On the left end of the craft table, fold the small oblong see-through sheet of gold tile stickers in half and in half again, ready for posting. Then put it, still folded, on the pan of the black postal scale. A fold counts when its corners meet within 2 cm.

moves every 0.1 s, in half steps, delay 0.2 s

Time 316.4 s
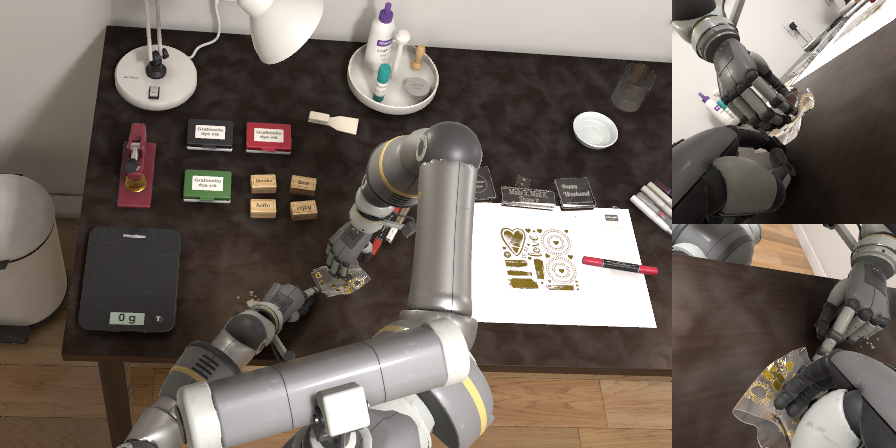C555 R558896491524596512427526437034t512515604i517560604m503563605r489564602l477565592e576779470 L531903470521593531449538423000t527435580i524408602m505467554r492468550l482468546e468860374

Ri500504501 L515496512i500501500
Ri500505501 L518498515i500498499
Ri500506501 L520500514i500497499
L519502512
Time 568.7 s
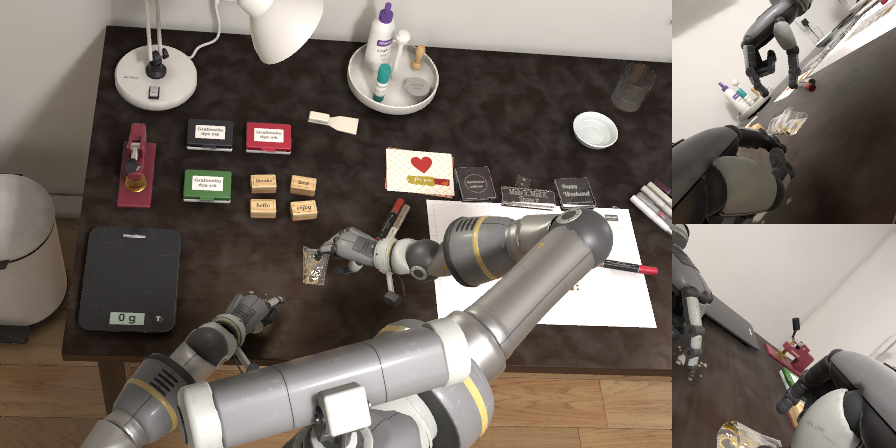C555 R544883485458589517417455534018t513518604i513560605m505537562r492534556l482533550e630798449 L515898461522593530453537420000t527435580i524408602m505467554r492468550l482468546e451854365

hold
hold
Rt500499500i500502500m500500501
Rt499492501i500510501m500499510r500500503l500500501
Rt499482501i501517501m499511529r499503524l501497512
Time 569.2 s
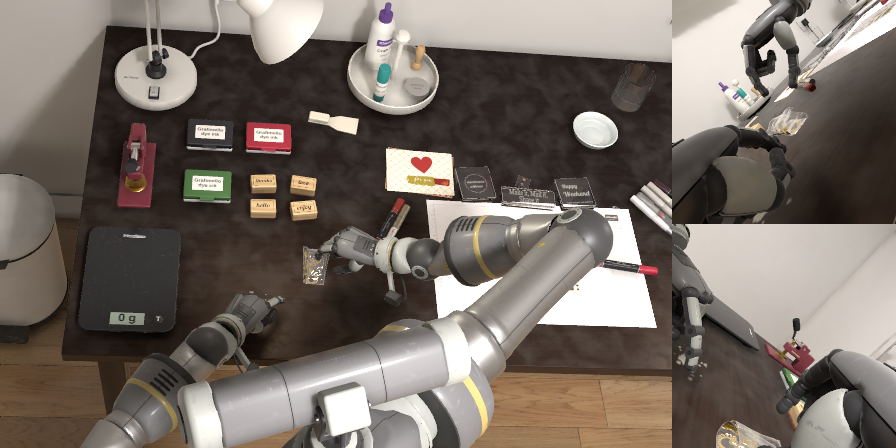C555 R544883485458589517418455534019t513517604i513561605m505537563r492534556l482533550e630798449 L515898461522593530453537420000t527435580i524408602m505467554r492468550l482468546e451854365

Rt500476500i502521500m498538540r496526544l499510534
Rt500479498i503518498m499546530r496553540l495539538
Ri504512498m500537513r498553521l493556521
Rm500521501r501530503l494545502
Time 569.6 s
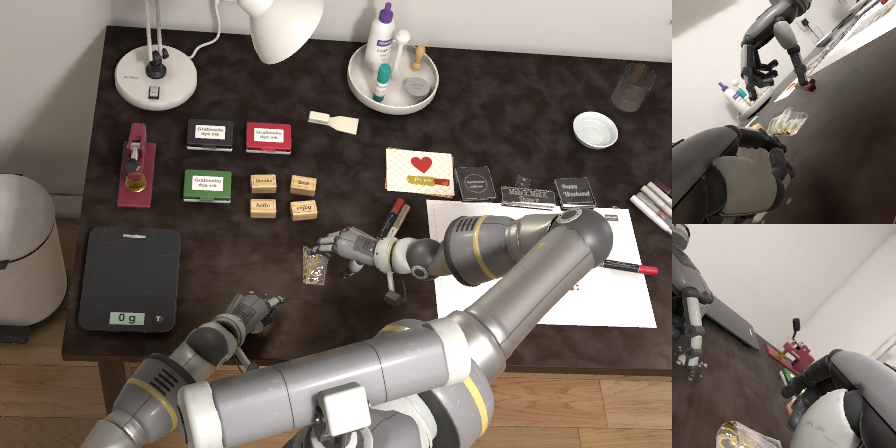C555 R544883485458589517418455534068t512495605i515584606m503567604r488557600l481543585e630798449 L515898461522593530453537420000t527435580i524408602m505467554r492468550l482468546e451854365

Rm500511499r502511498l499519495
Rl500506497
R501500502499500496500t500506501i500495501m500497500r500500499l501498501
R498498505495502485500t500509501i500492501m500494500r500495500l500497501
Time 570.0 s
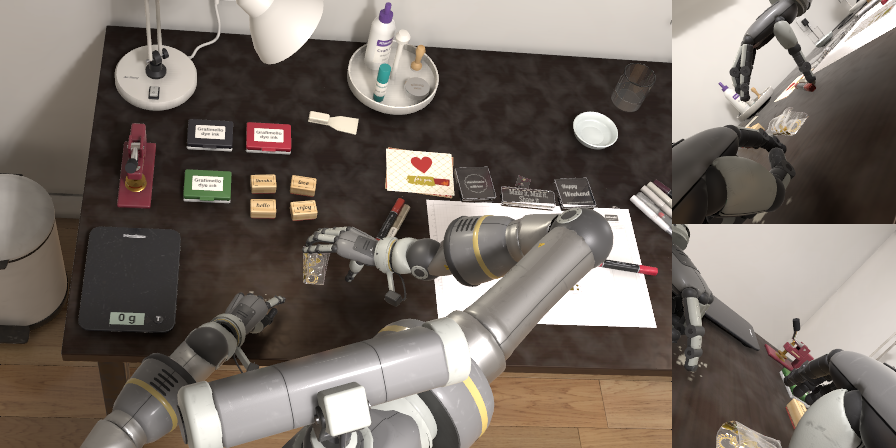C555 R544883485458589517418455534080t512489603i518589604m504589605r490589602l477584588e630798449 L515898461522593530453537420000t527435580i524408602m505467554r492468550l482468546e451854365

R496496506492502477500i500493501l500496502
R498496505491500480500t500502500i500499500m500499500r500494500
R499496504492500484500t500507501i500497500m500498500
R499498504495502485500t500500501i500499500m500497500e482472515
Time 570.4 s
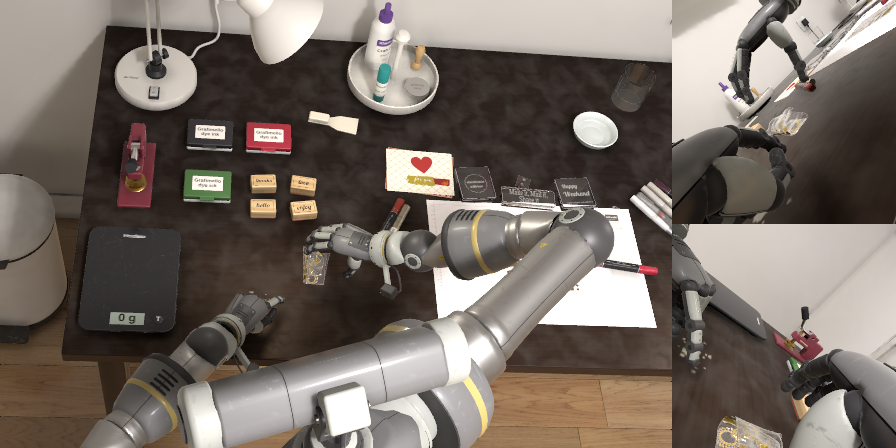C555 R543883486470595513413468537072t512498604i518582605m504584605r490583602l477582589e630797449 L515898461522593531453538420000t527435580i524408602m505467554r492468550l482468546e451854365

R498498501495502485500t500499500
R498498501492500484500
R497498503492500484500
R495498504493502486500
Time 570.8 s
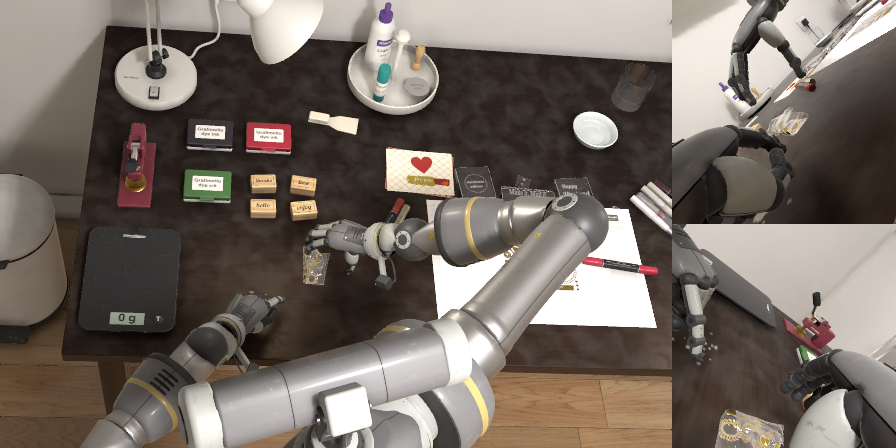C555 R544883487483598507410482539070t512498605i518581605m504581605r490581602l477581589e624790453 L515898461522593530453537420000t527435580i524408602m505467554r492468550l482468546e451853365

R495498504491502482500
R496498506489500476500t500501500i500499500m500499500r500499500l500501500
R494500506491490482500t500504500i500496500m500495500r500496500l500498501
R494500508495478498500t500505500i500495500m500494500r500495500l500497501
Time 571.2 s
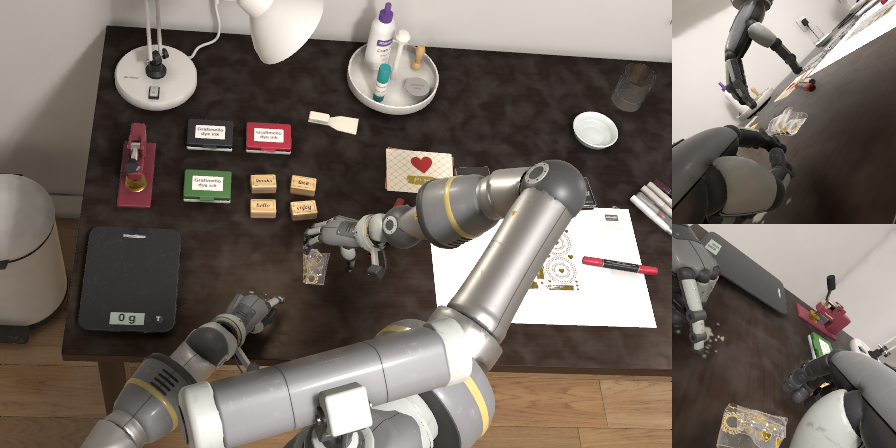C555 R543882488498600501408498539069t512498604i518580605m504580605r490581602l476582589e610778460 L515898461522593531453538420000t527435580i524408602m505467554r492468550l482468546e451854365

R498500511496472508500t500505500i500496500r500495500l500496502e542552494
R498502513497470510500t500504500m500499500l500497501
R496502512499470509500t501500500m500499500r500499500
R496502512499470509500t500502500i500499500r500498500l500497501
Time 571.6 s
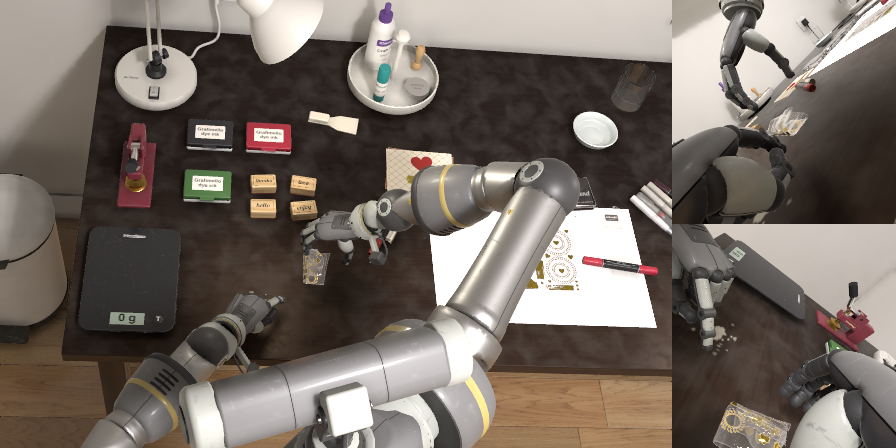C555 R542882490495600497402496521059t513504605i518575605m504575605r490575602l477578591e615785459 L515898461522593531453538420000t527435580i524408602m505467554r492468550l482468546e451853365

R496504512496480514500t500507500i500496500m500497500r500496500l500496501
R497508510497492520500t500502500i500498500m500498500r500498500
R494508508498498524500m500499500r500498500
R493510509499498526500t500504500i500497500m500498500
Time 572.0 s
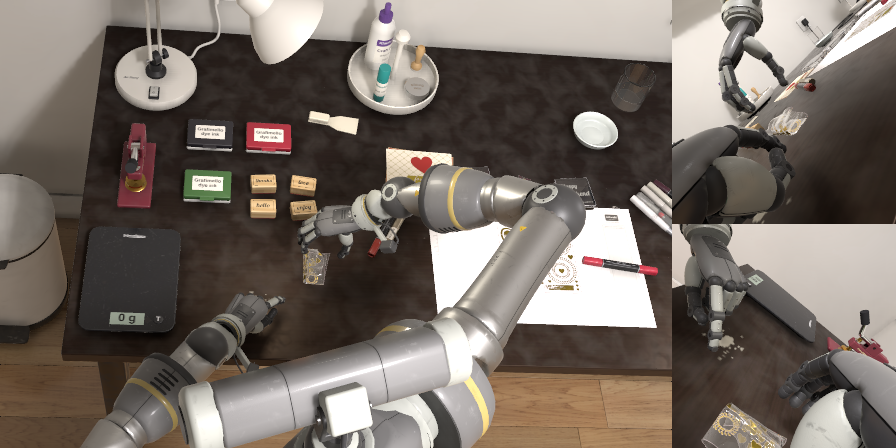C555 R541883492482598494402482506052t513508605i518573605m504573605r490572602l477573592e621799457 L515898461522593530453537420000t527435580i524408602m505467554r492468550l482468546e452853365

R493510509497498527500t500501500i500498500
R493510511497500527500t500503500i500498500m500499500
R494518508498500518500t500499500m500499500
R497526503
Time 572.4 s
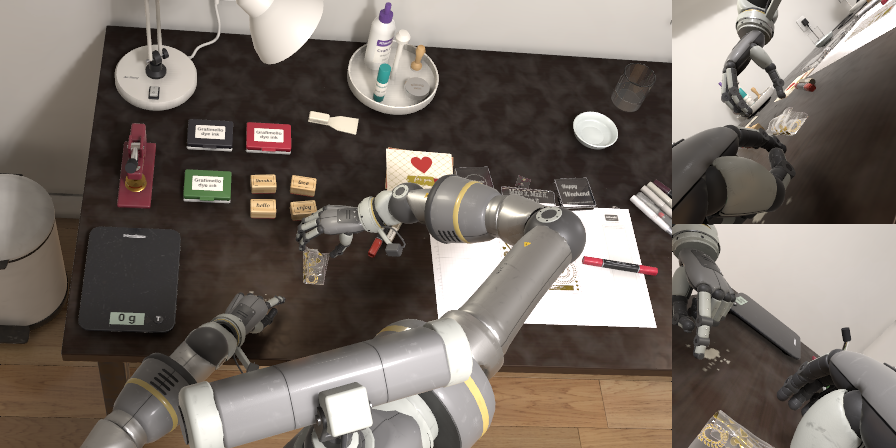C555 R539886494463593492407464506049t513509605i518571605m504572605r490572602l477573592e623809455 L515898461522593530453537420000t527435580i524408602m505467554r492468550l482468546e452853365

R498520501
R500508500
hold
hold
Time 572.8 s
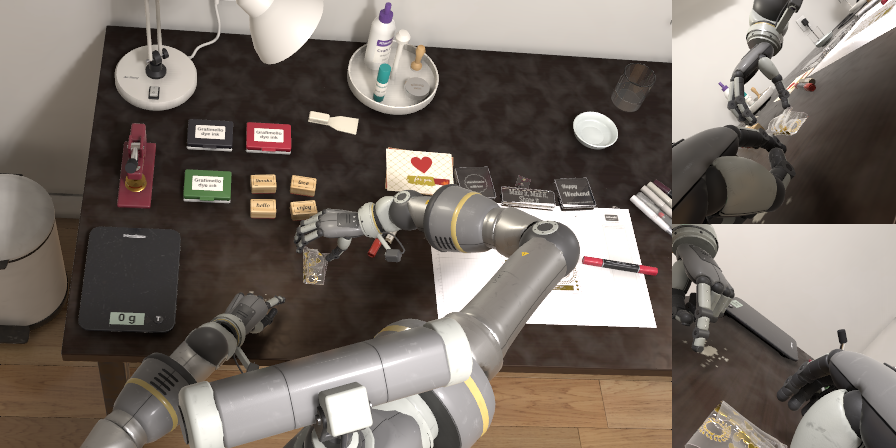C555 R538889494462592492407463506049t513509605i518570605m504571605r490572602l477573592e624816455 L515898461522593531453538420000t527435580i524408602m505467554r492468550l482468546e452853365

R500512500
R498522501
R497524499
R500518500
R500512500
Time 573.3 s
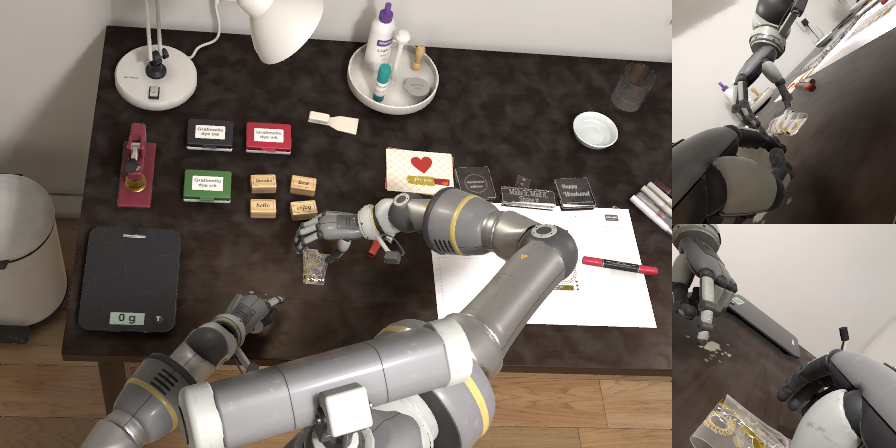C555 R538893494462592492407463506049t513509605i518570605m504571605r490572602l477573592e623820454 L515898461522593530453537420000t527435580i524408602m505467554r492468550l482468546e452853365

R500508500t500501500i500498500m500498500r500498500l500499500
R502506499t500502500i500499500m500499500r500495500l500496500
R504504499499500498500t500507500i500496500m500498500r500494500l500494500
R506506498t500511499i500495500m500497500r500495500
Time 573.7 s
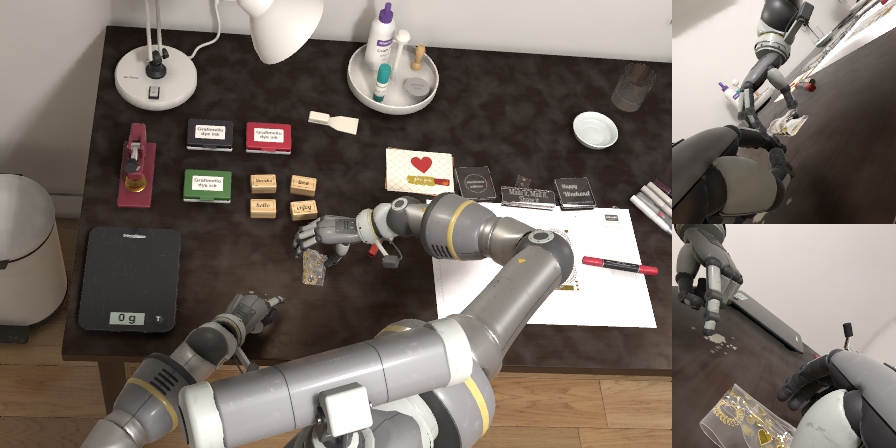C555 R538894494463592492407463506047t513509605i518569605m504570605r490570602l477571592e623821454 L515898461522593531453538420000t527435580i524408602m505467554r492468550l482468546e452853365

R504504501501500497500t500507499r500496500l500497500
R504502501501500496500t500508499i500494500m500496500r500495500l500496500
R502502499t500507499i500494499m500495500r500495500l500495500
R502502499499500498500t500507499i500494499m500495499r500496500
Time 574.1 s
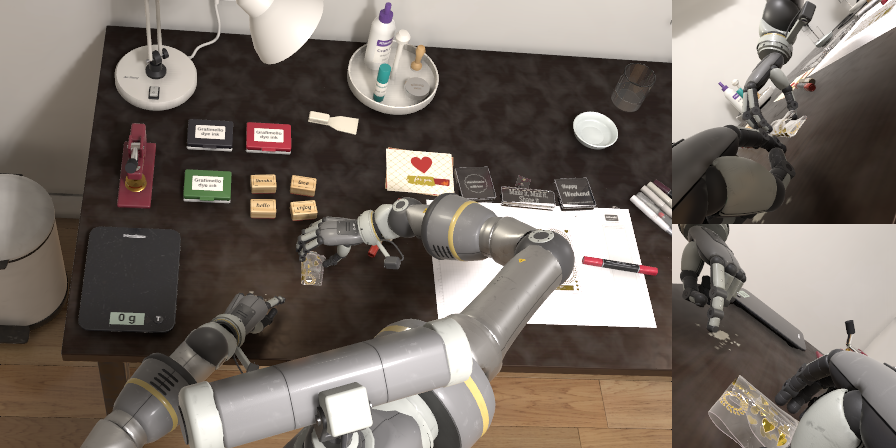C555 R539895494464593492407465506035t513518604i518565605m504567605r490564602l477566592e623820454 L515898461522593530453537420000t527435580i524408602m505467554r492468550l482468546e452853365

Rt500503500m500496500r500496500l500496500
Rt500500501i500498500r500496500l500496500
Rt500498500m500498500r500496500
Rt500498500r500497500l500497500
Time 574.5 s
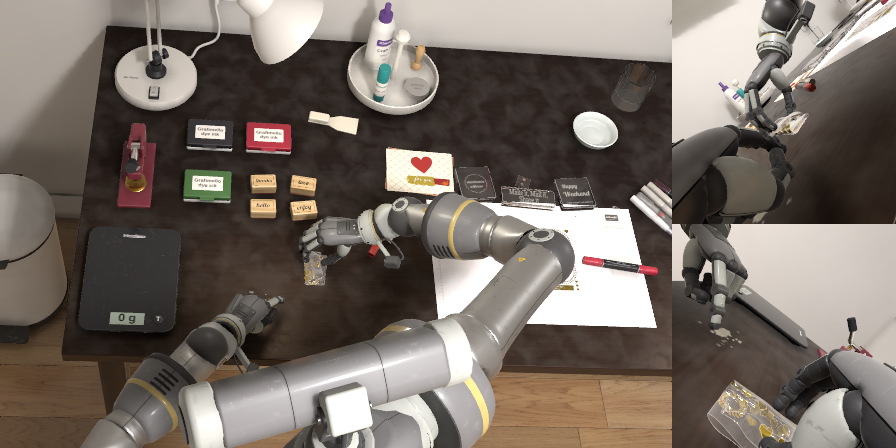C555 R540895494466594492406466506023t513524604i518559605m504561605r490558602l476560592e623820454 L515898461522593530453538420000t527435580i524408602m505467554r492468550l482468546e452853365

Rt500499500m500498500r500497500
Rt500499500
R498502501499500492500t500499501
R498504501498500484500
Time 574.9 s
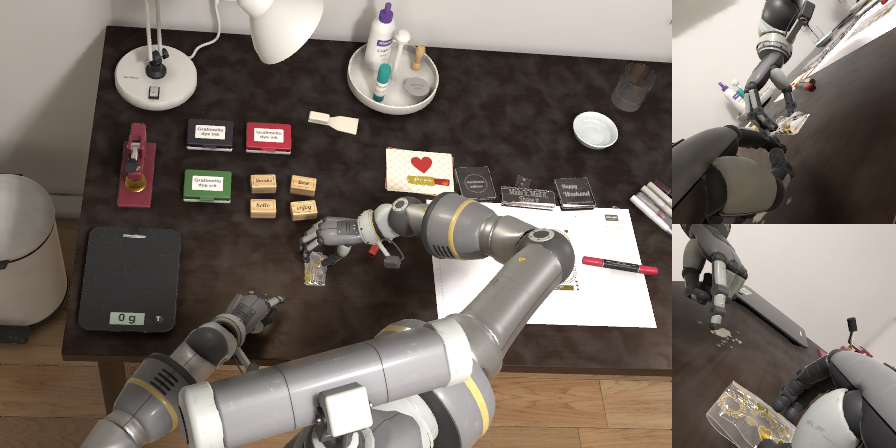C555 R540896494466594491406467506023t513522604i518558605m504559605r490555602l476557592e623820454 L515898461522593530453537420000t527435580i524408602m505467554r492468550l482468546e452853365

R496504501498500477500t500499500m500501500l501499500
R496504499499500473500t500499500m499500500
R496506499499500473500r500499500
R496506501499500473500
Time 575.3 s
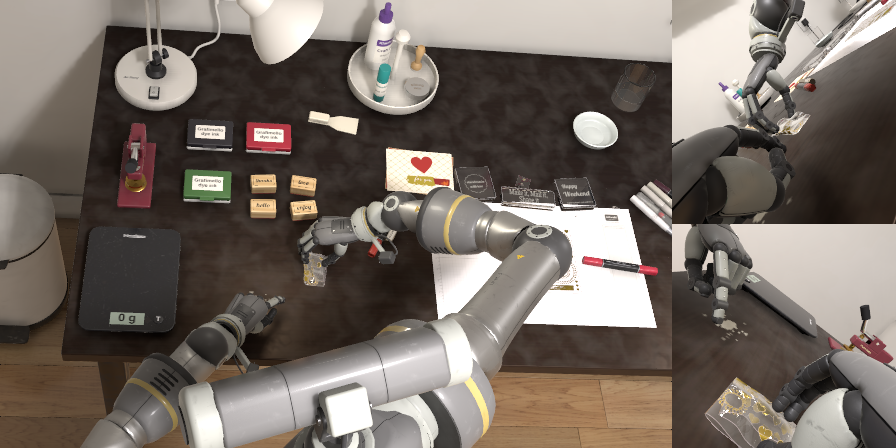C555 R539896494484598490401484506025t513521604i518558605m503560605r490554602l477556592e621819456 L515898461522593531453537420000t527435580i524408602m505467554r492468550l482468546e452853365

R496504501499500473500
R496504501498500475500
R497506499498500477500 L500500500
R498506501498500477500
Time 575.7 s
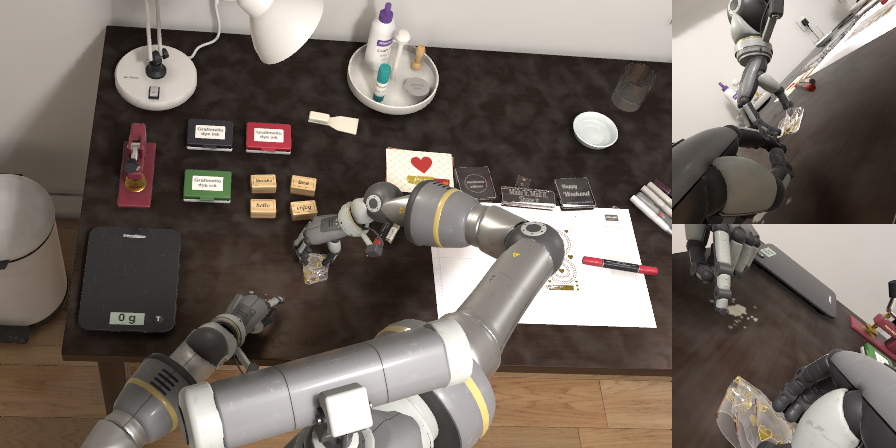C555 R539897494502599489400503506025t513521604i518558605m503559605r490554602l477556592e618821457 L515898461522593530453537420000t527435580i524408602m505467554r492468550l482468546e452853365

R500506500498500484500
hold
hold
R502502499
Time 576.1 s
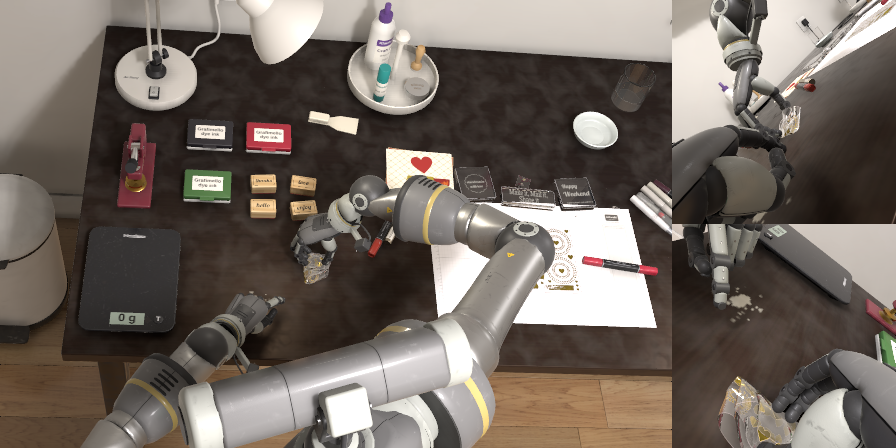C555 R539896495511599489401512507025t513521604i518558605m503558604r490554602l477556592e616823459 L515898461522593531453538420000t527435580i524408602m505467554r492468550l482468546e452853365

R502496499m500501501
R502492499t500498500i500502501m500502501r500503500l499503500
R502488499501500502500r500505500l500505500
R502482499501500510500t500494500i500506500m500505500r500509500l500510500
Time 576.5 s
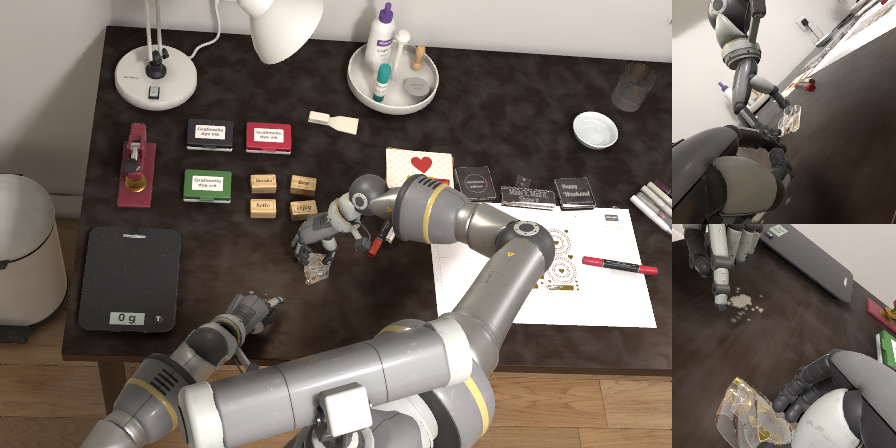C555 R539895495511599489401512506027t513520604i518559605m503560605r490555602l477557592e616822459 L515898461522593530453538420000t527435580i524408602m505467554r492468550l482468546e452853365

R502476499500500519500t500498500i500502500m500501500r500506500l500505500
R505468502501500527500t500496500i500504500m500504500r500506500l500506499
R508466506501498534500t500494500i500506500m500506500r500507500l500506499
R513470512502498535500t500491500i500508500m500509500r500509500l501506500
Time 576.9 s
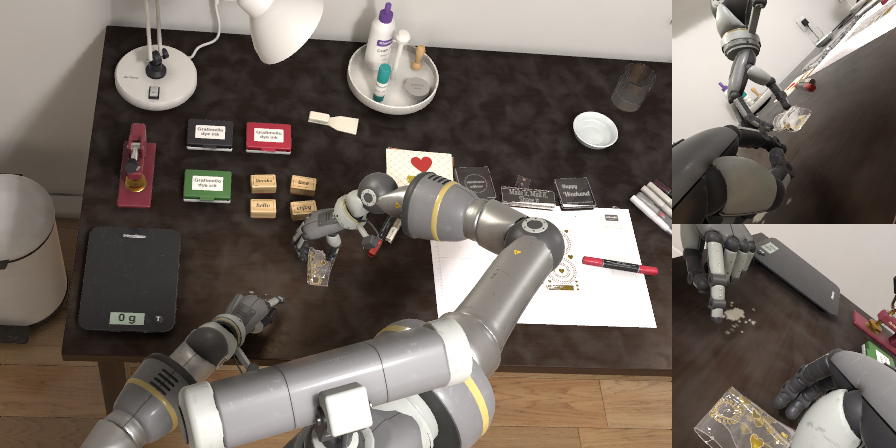C555 R539890495498599490400499507033t513516604i518563605m503562605r490563602l477564592e620816457 L515898461522593531453538420000t527435580i524408602m505467554r492468550l482468546e451853365

R511476519502500535500
R505486515502502523500
Rl500503500
Rl499503500
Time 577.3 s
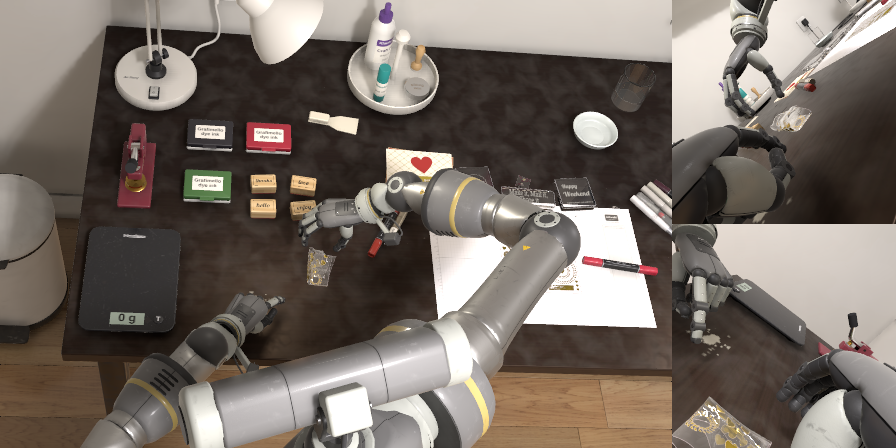C555 R541885498476597491403476506050t513508604i518570605m503571605r490571602l478570592e623811456 L515898461522593530453537420000t527435580i524408602m505467554r492468550l482468546e451853365

hold
R499504496499502498500
R497518484499510492500
R493530475497516486500t500501500m500499500r500499500l500499500
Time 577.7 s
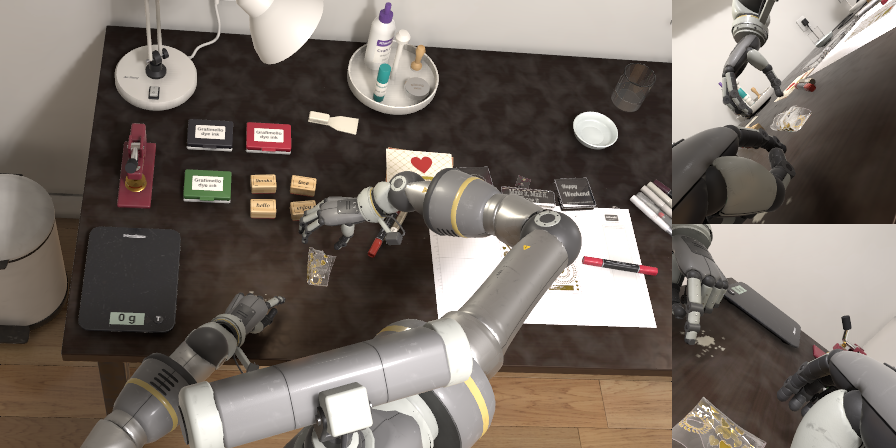C555 R541885498476597491403476507051t513507604i518571605m503571605r490571602l477574592e623810456 L515898461522593530453537420000t527435580i524408602m505467554r492468550l482468546e452853365

R493534479498512484500
R493534487499506485500t500502500i500499500m500498500r500498500
R496530495499502492500t500505500i500498500m500499500l500499500
R497524499498500494500t500509500i500495500m500498500r500496500l500497500
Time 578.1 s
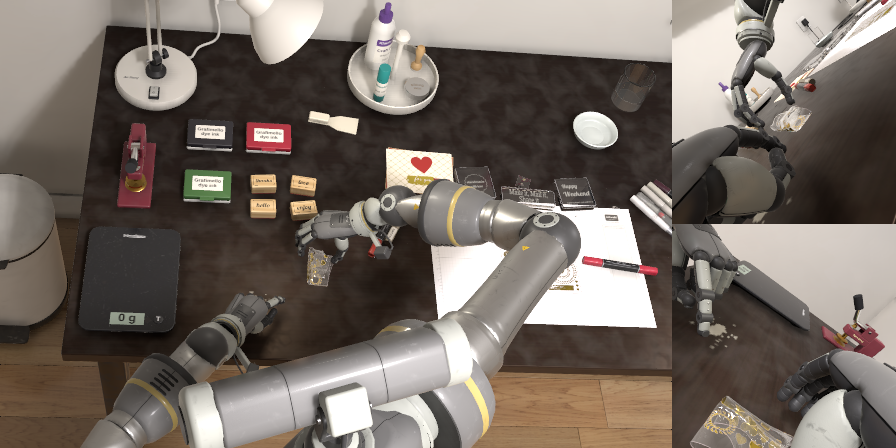C555 R539892493486599492402487516049t513508604i518570605m503570605r490570602l477572592e622813456 L515898461522593530453537420000t527435580i524408602m505467554r492468550l482468546e452853365

R500518500t500500501i500499500m500499500r500499500l500499500
R500514500t500497500r500501500
Ri500502500
hold
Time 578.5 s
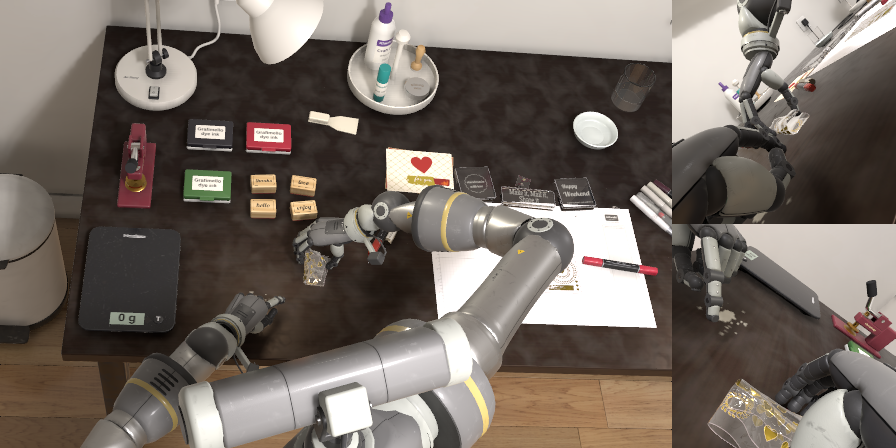C555 R539896493488599491402490516045t513511605i518568605m503569605r490569602l477571592e621816456 L515898461522593531453538420000t527435580i524408602m505467554r492468550l482468546e452853365

hold
hold
R502504499501500496500t500501500i500499500r500497500l500498500
R504506499500500494500t500506500i500497500m500498500r500494500l500494500
R506506500t500510500i500494500m500497500
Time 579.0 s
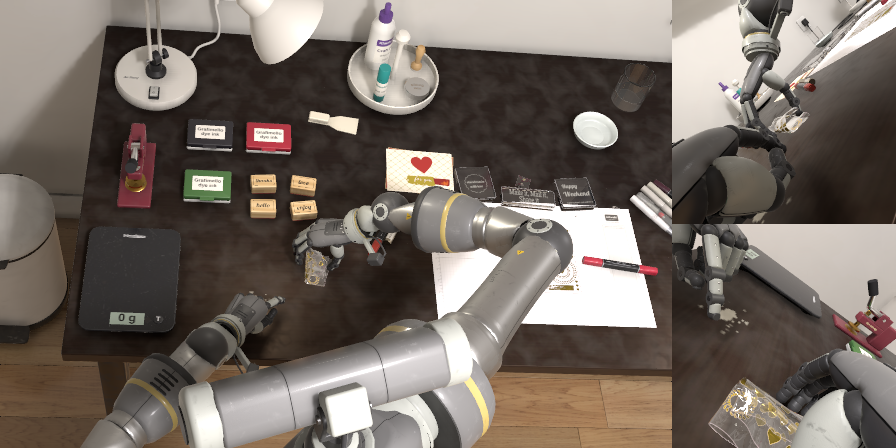C555 R539897493490599491402491516044t513512604i518569605m503569605r490569602l477571592e621816456 L515898461522593530453537420000t527435580i524408602m505467554r492468550l482468546e452853365

R506504500499500503500t501510499m500497500r500496500l500496500
R506504498501498510500t501510499i500495500m500496500r500496500l500497500
R506504498503498514500t500509498i500495499m500496499r500495500l500496500
R506502498501500515500t500506499m500496499r500495500l500495500
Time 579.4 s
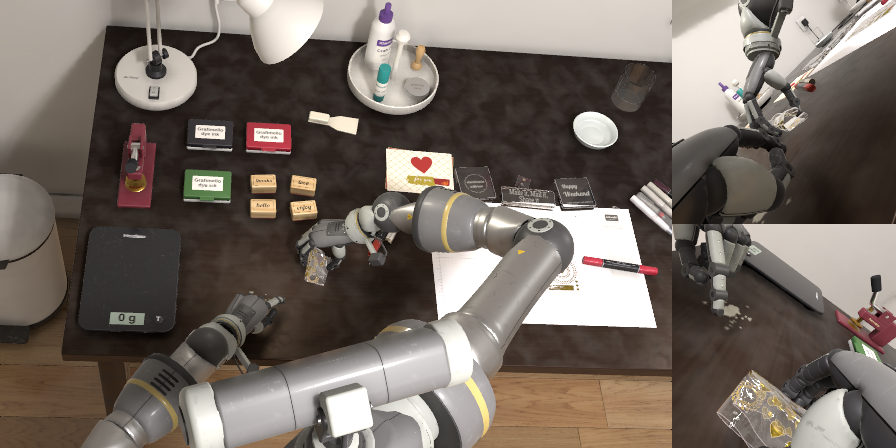C555 R541897493488599491402490515031t513520604i518563605m503565605r490563602l476564592e622815456 L515898461522593530453537420000t527435580i524408602m505467554r492468550l482468546e452853365

R503500501500500513500t500502500m500497500r500496500
R501500502503500508500t500498501r500497500l501497500
Rt500497501
Rt499496501r500498500l500498500
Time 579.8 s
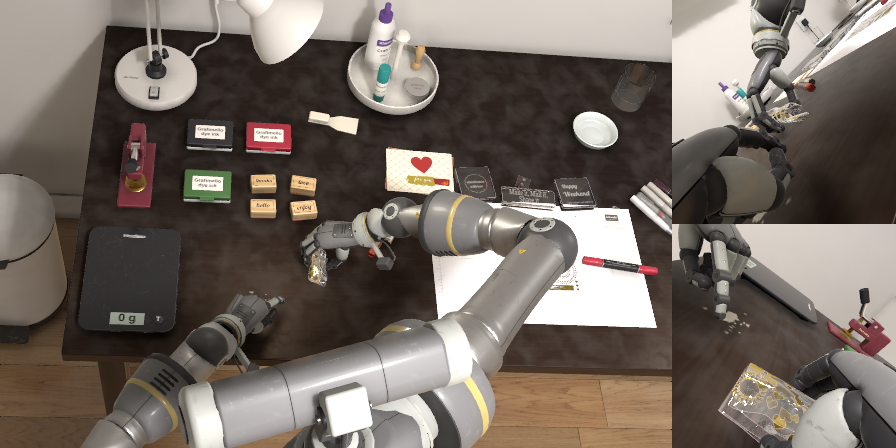C555 R541897493480598492403482515022t513526603i518559604m503561605r490557602l477560592e623814455 L515898461522593530453538420000t527435580i524408602m505467554r492468550l482468546e452853365

Ri500500501m500499500
hold
R496500499502502495500t499494501i500502500m500501500r500502500l500502500
R489500500506502492500i500501500m500501500r500504500l500504500
R485500501506500492500t499490501i500505500m500504500r500509500l500509500
R485502501503500490500t500495501i500502500m500501500r500505500l500505500
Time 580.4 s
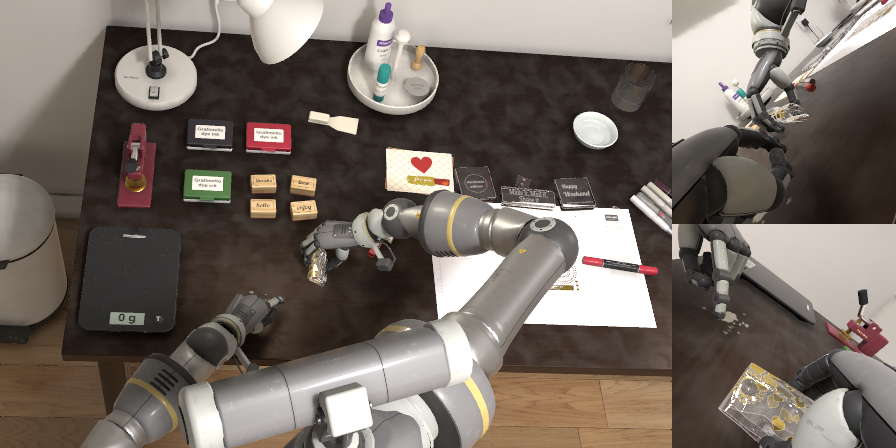C555 R541897493483598494403484515025t513523604i518560605m503561605r490557602l477559592e623814456 L515898461522593531453537420000t527435580i524408602m505467554r492468550l482468546e452853365

R486502503504502492500t500492500i500504500m500504500r500506500l500505500
R488502502504502494500t500496500i500501500m500501500r500502500l500501500
R490502501t499493500i500504500m500504500r500504500l500504500
R492502501t499497500i500502500m500502500r500502500l501502500
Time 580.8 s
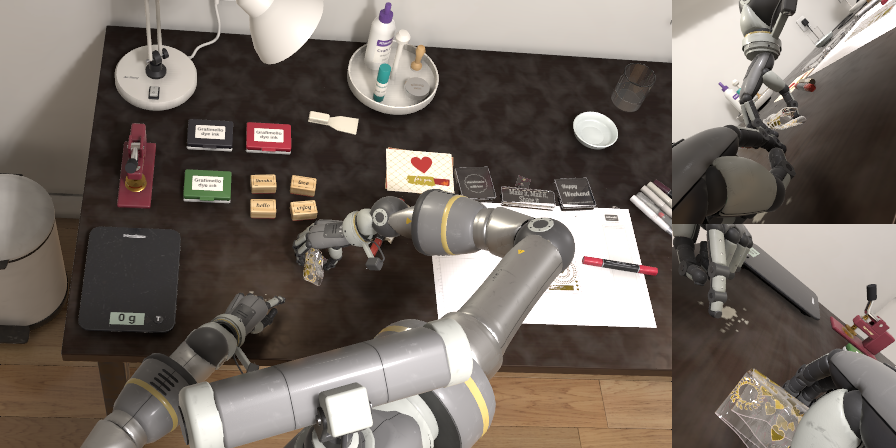C555 R538897493489599498402489516038t513514604i518564605m503564605r490564602l476566592e621816456 L515898461522593531453537420000t527435580i524408602m505467554r492468550l482468546e452853365

R494502500t499494500i500505500m500505500r500505500l501505500
R496502499t499492500i500507500m500507500r500507500l500507499
R498502501t499488499i500510500m500509500r500510500l500506499
Rt499488499i500507500
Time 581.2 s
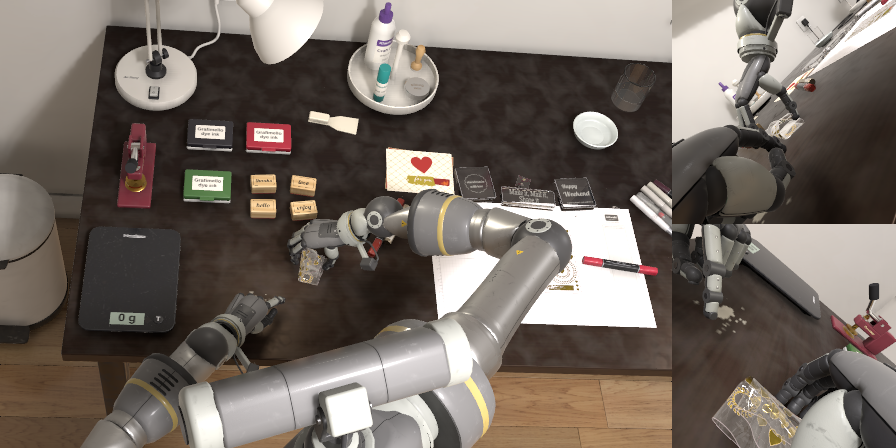C555 R536896493490599498402490516048t513508604i518568605m503568605r490569602l477571592e621817456 L515898461522593531453538420000t527435580i524408602m505467554r492468550l482468546e452853365

hold
R500502500l500501500
hold
Rt500499500l500502500
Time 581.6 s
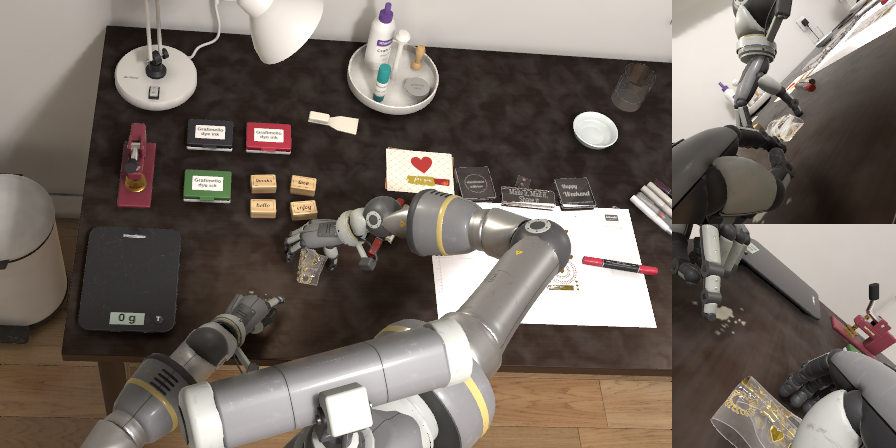C555 R536896493490599498402490516066t512497604i518576605m503576605r490577602l477576591e621817456 L515898461522593531453538420000t527435580i524408602m505467554r492468550l482468546e452853365

Rt500500501l500502499
Rt501501501
R505492502498504501500t501502500 L511498502501492502500
R510480503494510502500t501503500 L525492506502482506500
R515470501491510505500t500503500 L532488506503476509500
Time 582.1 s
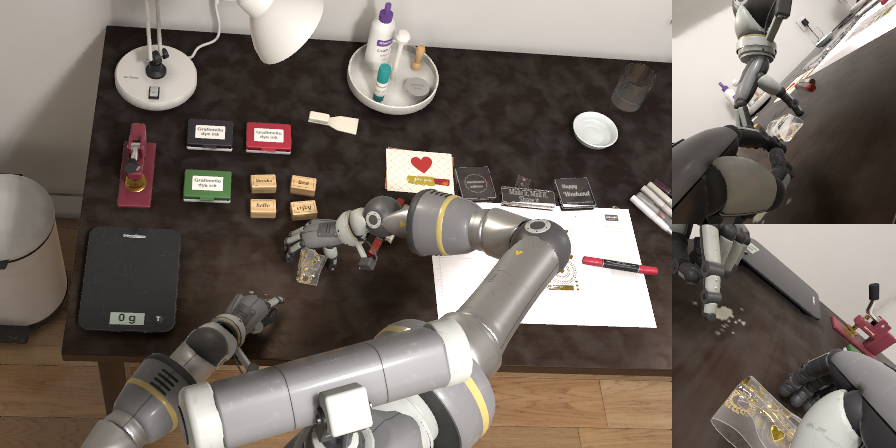C555 R537896494490599498402490517065t512498604i518576605m503576605r490577602l477575591e621816456 L516898461521593531454537419000t527435580i524408602m505467554r492468550l482468546e453855364

R518468496493504509500t500503500 L530486506504472511500
R521478493496500508500 L531486508505472509500
R526490491 L531488510505474509500
R521498493 L532492512503474509500e558526514
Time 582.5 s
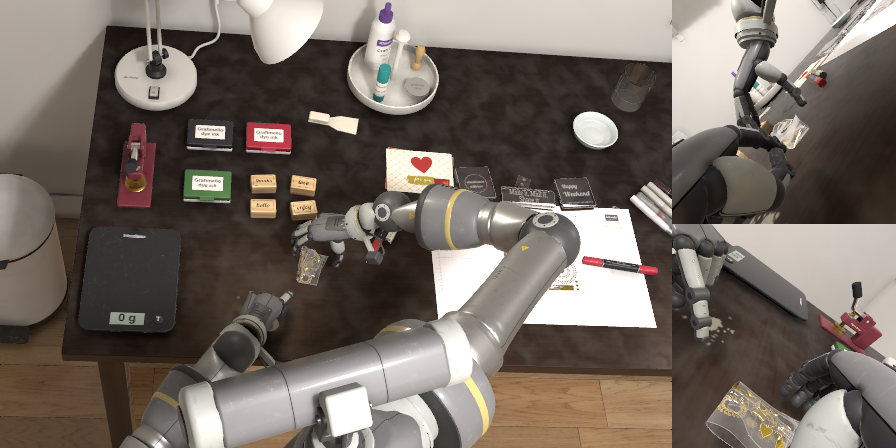C555 R540890493485599493403487522062t513502604i518576605m503576605r490577602l477575591e623808455 L522895463508593537469537413000t527435580i524408602m505467554r492468550l482468546e467868361

L537496515501472510500e552510528
L538500518501472510500e552500534
L541498520501474510500e552492539
L542498517501474510500e553486541
